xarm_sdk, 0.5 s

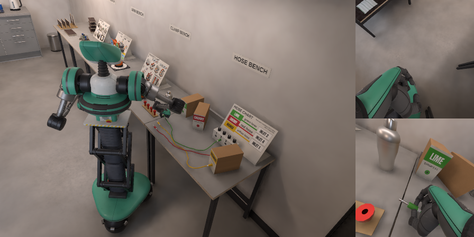R 365 -372 25, 19 10 -98, 48 -88 0, 2, tips 18 34 106, 18 57 108, 7 45 63, -10 42 56, -22 42 51. L 290 272 137, 41 -47 -78, 17 -80 57, 14, tips 17 -27 107, 17 -67 108, 7 -44 74, -10 -40 66, -22 -39 59. Base. Camera -1330 -459 1259, 81 -1 -59, 2 -100 6
right.set_servo_cartesian([365.1, -371.5, 24.8, 179.8, -12.1, 28.5])
right.set_gripper_position(15)
right.move_thumb(17.8, 34.3, 105.6)
right.move_index(18.4, 57.4, 107.9)
right.move_middle(6.6, 44.6, 62.7)
right.move_ring(-9.9, 42.1, 56.1)
right.move_little(-21.8, 42.3, 50.9)
left.set_servo_cartesian([289.8, 272.2, 136.8, 143.8, -14.6, 22.4])
left.set_gripper_position(122)
left.move_thumb(16.9, -26.6, 106.6)
left.move_index(17.2, -67.1, 107.6)
left.move_middle(6.5, -43.6, 74.3)
left.move_ring(-9.9, -39.9, 65.9)
left.move_little(-21.5, -38.9, 59.4)
base.move(0.0, 0.0, 0.0)

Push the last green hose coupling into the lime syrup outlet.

right.set_servo_cartesian([371.6, -389.4, 29.1, 182.2, -13.1, 8.9])
right.set_gripper_position(0)
right.move_thumb(19.0, 48.8, 97.1)
right.move_index(21.5, 41.7, 98.2)
right.move_middle(6.6, 44.6, 62.6)
right.move_ring(-10.4, 41.6, 56.8)
right.move_little(-21.5, 42.3, 50.7)
left.set_gripper_position(118)
left.move_index(17.3, -66.6, 107.5)
left.move_middle(6.5, -43.7, 73.7)
left.move_ring(-10.0, -40.4, 65.4)
left.move_little(-20.7, -39.5, 58.8)
